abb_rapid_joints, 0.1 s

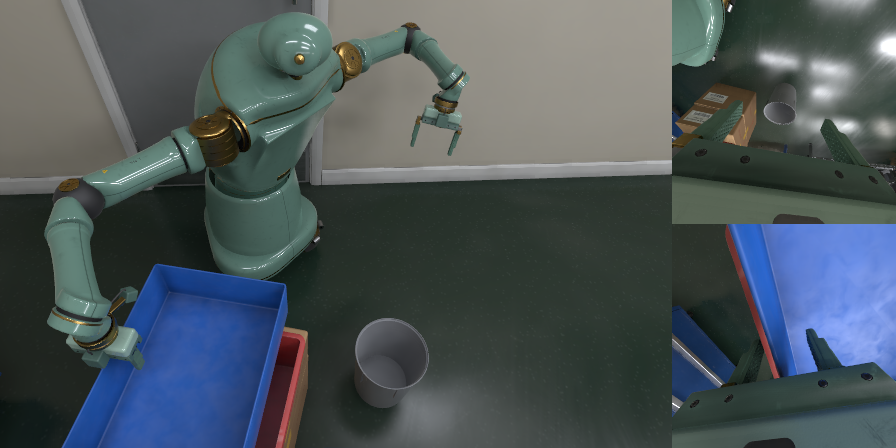R joints 126 107 -92 85 127 -117 76, 377 -683 719, 0 0 -100, 86 52 0, 60. L joints 69 86 -39 124 129 -92 1, 499 333 720, 10 -34 -93, 88 46 -7, 110. Torso joints 41. Camera 886 -695 1582, -37 52 -77, 77 63 6
T_ROB_R: MoveAbsJ [125.5,107.1,-92.1,85.0,126.6,-117.1,76.1], vmax, fine, tool0;
T_ROB_R: g_MoveTo 60.2;
T_ROB_L: MoveAbsJ [68.8,86.0,-38.9,123.9,128.8,-91.7,0.8], vmax, fine, tool0;
T_ROB_L: g_MoveTo 109.9;
Set_torso [41.1];

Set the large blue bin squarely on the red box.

T_ROB_R: MoveAbsJ [125.7,106.1,-85.5,84.2,132.1,-127.8,82.1], vmax, fine, tool0;
T_ROB_R: g_MoveTo 62.9;
T_ROB_L: MoveAbsJ [69.0,86.1,-38.7,124.0,129.1,-91.8,0.9], vmax, fine, tool0;
Set_torso [39.6];
